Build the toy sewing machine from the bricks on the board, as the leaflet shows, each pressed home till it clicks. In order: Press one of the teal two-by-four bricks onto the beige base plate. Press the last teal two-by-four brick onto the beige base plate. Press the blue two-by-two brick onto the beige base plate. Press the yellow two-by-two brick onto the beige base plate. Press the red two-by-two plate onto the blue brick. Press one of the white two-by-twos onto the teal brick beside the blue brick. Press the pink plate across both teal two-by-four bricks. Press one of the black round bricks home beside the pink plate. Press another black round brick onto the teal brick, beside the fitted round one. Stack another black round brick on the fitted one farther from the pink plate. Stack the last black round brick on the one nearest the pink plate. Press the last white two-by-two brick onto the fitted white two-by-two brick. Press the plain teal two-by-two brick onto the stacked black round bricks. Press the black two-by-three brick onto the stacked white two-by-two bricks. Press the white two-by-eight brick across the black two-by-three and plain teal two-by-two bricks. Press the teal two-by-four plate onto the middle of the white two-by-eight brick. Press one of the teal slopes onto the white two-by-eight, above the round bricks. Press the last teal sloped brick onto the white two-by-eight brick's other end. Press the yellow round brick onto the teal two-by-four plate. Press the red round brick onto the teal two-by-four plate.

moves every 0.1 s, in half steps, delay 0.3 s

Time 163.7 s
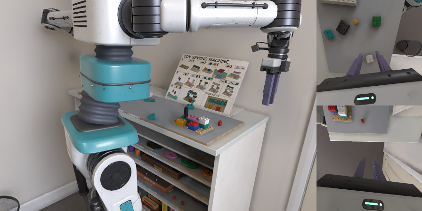C518 R608562468499600498576502565026e575488403 L424584596500600499452499412050e371494548

L500534500
L500520500
L500510500
hold
hold
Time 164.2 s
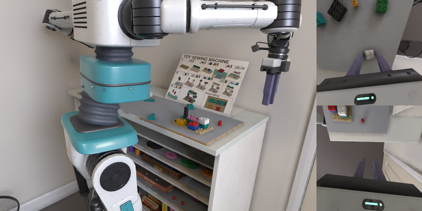C518 R608562468499600498576502565026e575488402 L419593601500600499456499410050e373494550

hold
L501500498500500500460
L501500498500500500460
L500500500500500500460
hold
L500500500500500500460
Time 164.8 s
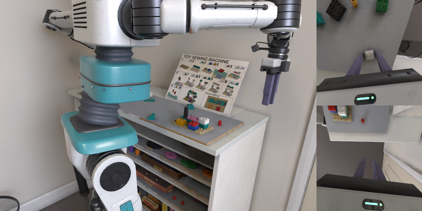C518 R608562468499600498576502565026e575488402 L419594600500600499456499410050e373494550

L502500501500500500490e499508497
L502500501500500500490
L500500500500500500490
L498500499
hold
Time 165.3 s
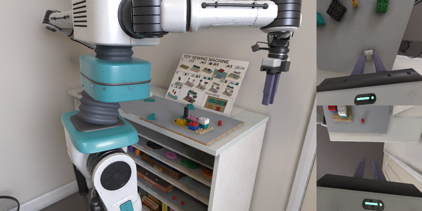C518 R608562468499600498576502565026e575488403 L419594601500600499456499410031e373495550

hold
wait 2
L500492500
L500482500
L501466498
L506454494
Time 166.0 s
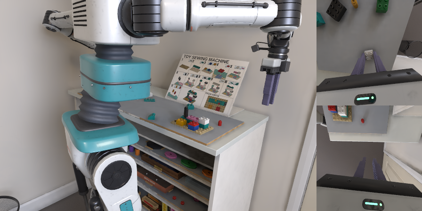C518 R608562468499600498576502565026e575487403 L419594601500600499456499410031e373495550

L523454479499502502500
L543462458e494500494
Re500500500 L559474443500504500500
L573484433e505500508
L580490430498504499500
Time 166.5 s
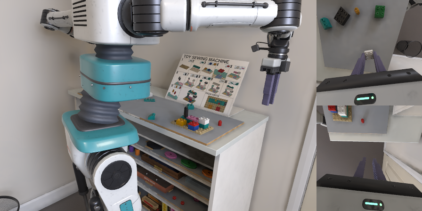C518 R608562468499600498576502565026e575488403 L423584597499600499456499410031e371494547

L581492428498506499500
L580490430498506499500e530504538
L580490432498506499500
L580488432498506499500
L579488431498506499500
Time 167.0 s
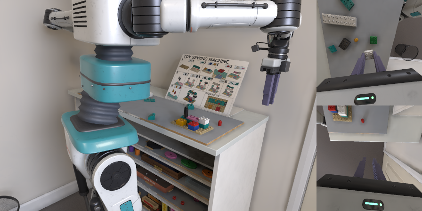C518 R608562468499600498576502565026e575488403 L441580580499600499452499412031e374493551

L580490432498506499500
L580490432498506499500
L578490428500506500500
L576488427500506500500e610492555
L577488430498506499500
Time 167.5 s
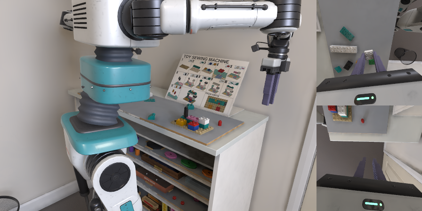C518 R608562468499600498576502565026e575488403 L463577561499600499447499415031e389494567

L576490432498506499500e622490534
L574490431498506499500
L576486432498506499500
Re500500500 L576490432498506499500e625490496
L576492432498508499500
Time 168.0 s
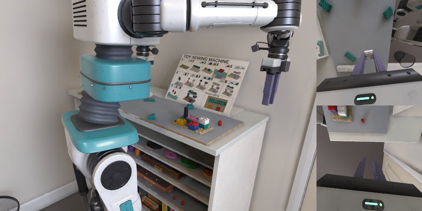C518 R608562468499600498576502565026e575488403 L484574542498600499442498418031e422493580

L577490430499508497500
L578490428499506497500
L580494430498506499500
L580498430498506499500e603500449
L579500427499506497500
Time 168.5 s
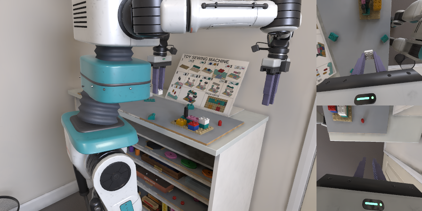C518 R608562468499600498576502565026e575488403 L506571522498600499437498422031e457491578

L579502427499506497500
L579502427498506499500
L580500425499506497500
L577500426
L573500428499504497500
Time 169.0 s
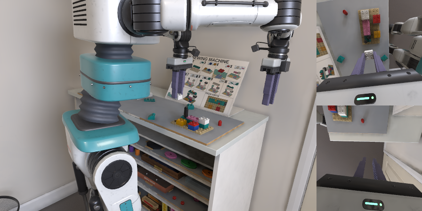C518 R608562468499600498576502565026e575487403 L528570502498600499433498426031e485492563

L565508437
L555520450501504498500
L536534473
L517544492
L506538501
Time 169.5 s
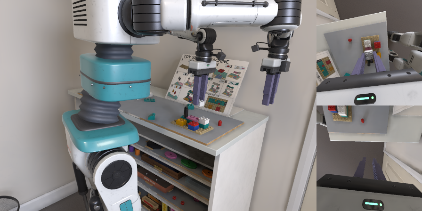C518 R608562468499600498576502565026e575487403 L548571482498600499430498428031e503494542

L501524503
L499512502
hold
hold
hold
